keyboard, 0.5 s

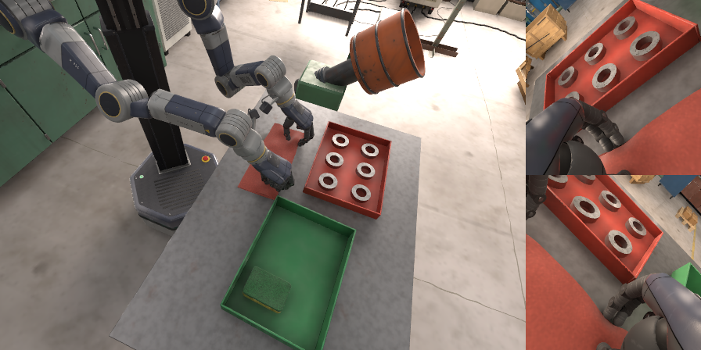R 81 646 429, 0 100 0, 99 0 -17, 27, tips 15 27 124, 24 69 125, 6 69 125, -10 40 65, -21 39 59. L 155 645 604, 1 100 0, -93 1 37, 28, tips 15 -25 125, 23 -68 126, 6 -68 126, -10 -40 66, -21 -39 59. Camera 1511, 6 82 57, 100 -7 0

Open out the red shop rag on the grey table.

R> x27 thumb 2 21 -6 index -1 -8 -3 middle 0 -8 -4 ring 0 0 -2 little 0 0 -3 L> x28 thumb 1 -20 -6 index -1 10 -3 middle 0 9 -4 ring 0 0 -5 little 1 -1 -3
